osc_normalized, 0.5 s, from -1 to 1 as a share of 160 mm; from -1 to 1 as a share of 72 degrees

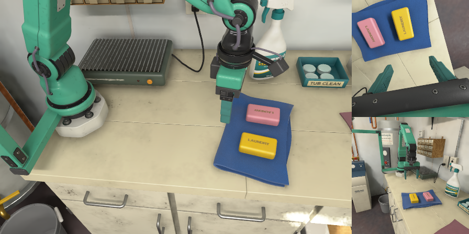R 449 -77 1038, 0 0 -100, -22 -98 0, 81. Camera 409 -508 1465, -14 66 -74, 99 13 -7

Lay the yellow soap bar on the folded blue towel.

[-0.006, 0.001, 0.003, 0.000, 0.000, 0.000, -0.47]
